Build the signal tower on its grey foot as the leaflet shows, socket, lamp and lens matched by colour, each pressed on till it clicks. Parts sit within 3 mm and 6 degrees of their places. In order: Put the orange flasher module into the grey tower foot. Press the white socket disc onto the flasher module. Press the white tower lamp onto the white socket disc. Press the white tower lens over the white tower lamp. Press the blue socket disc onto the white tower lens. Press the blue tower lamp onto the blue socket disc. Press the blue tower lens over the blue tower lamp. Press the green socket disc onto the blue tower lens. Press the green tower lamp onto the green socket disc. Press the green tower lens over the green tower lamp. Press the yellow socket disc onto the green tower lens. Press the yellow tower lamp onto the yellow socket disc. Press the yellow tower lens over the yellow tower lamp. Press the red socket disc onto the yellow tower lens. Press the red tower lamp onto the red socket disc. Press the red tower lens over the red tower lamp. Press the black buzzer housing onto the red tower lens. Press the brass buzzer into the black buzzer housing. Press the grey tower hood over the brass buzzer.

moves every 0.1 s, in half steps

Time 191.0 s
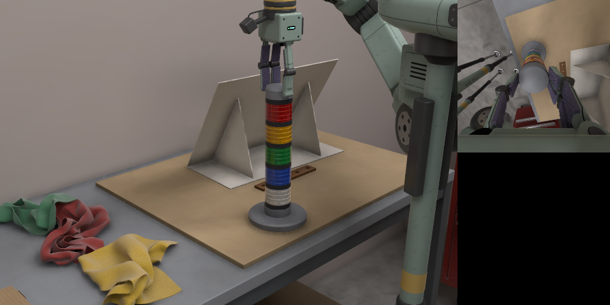C521 R524575545500600500454500589054e581547607

hold
R500498500500500500531
R500500500
hold
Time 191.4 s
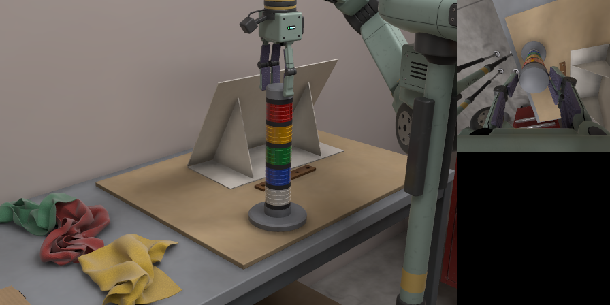C521 R524575545500600500454500589058e581547607

R500498500
R502486501
R508474501
R530472501
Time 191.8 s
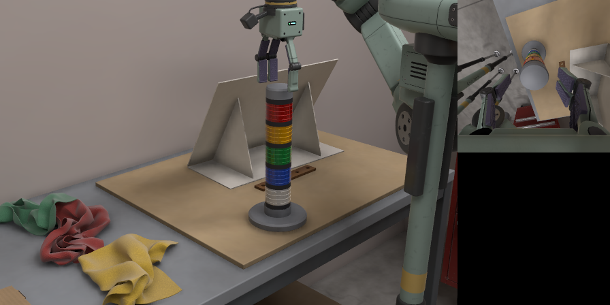C521 R524573545500600500454500589085e581546607

R554474500
R575474496
R584476489
R580486483
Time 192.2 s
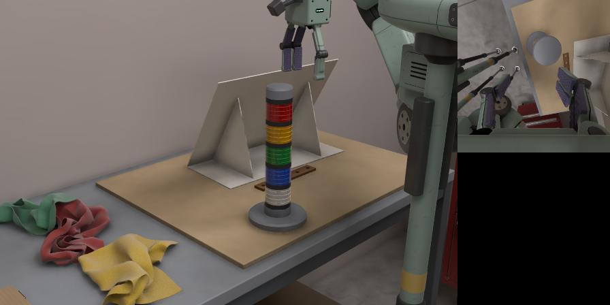C521 R539567544499600500454500589085e590545608

R568494480
R547500485
R530502489
R514502493
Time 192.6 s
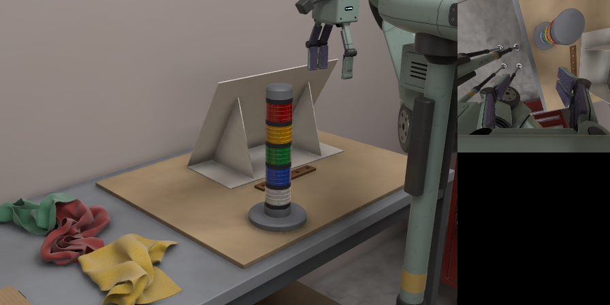C521 R550566541500600500454500589085e596545608

hold
hold
hold
hold
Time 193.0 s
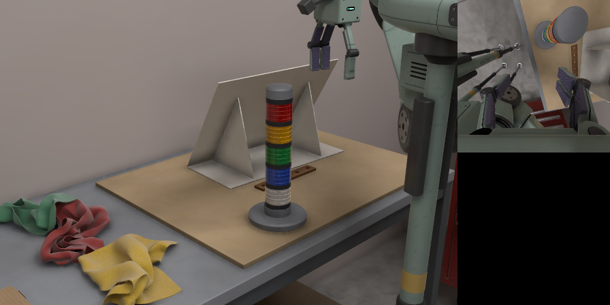C521 R551566541500600500454500589085e596545608

hold
hold
hold
hold
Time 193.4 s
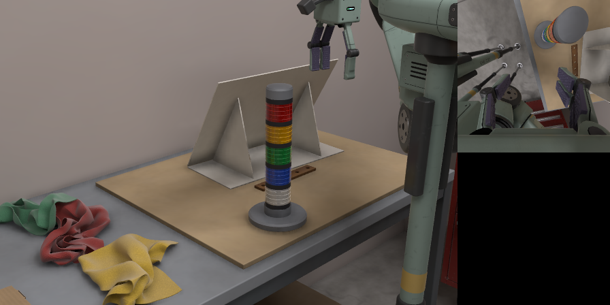C521 R551566541500600500454500589085e596545608

hold
hold
hold
hold
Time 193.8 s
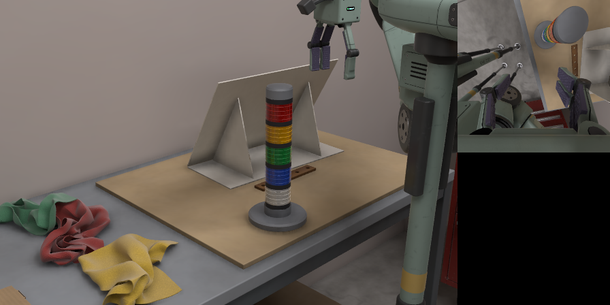C521 R551566541500600500454500589085e596545608

done
